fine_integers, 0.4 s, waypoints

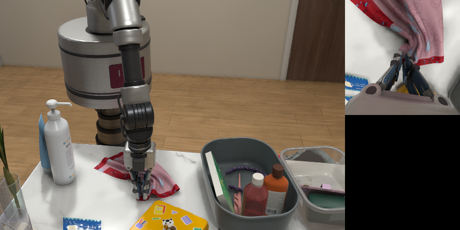R 516 -185 27, 0 0 -100, 64 77 0, 9. Camera 1262 -633 788, -69 52 -50, 60 80 0
51602,-18502,2664,-10696,-29529,70,910

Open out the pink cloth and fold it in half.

51608,-18488,1716,-10702,-29545,72,956
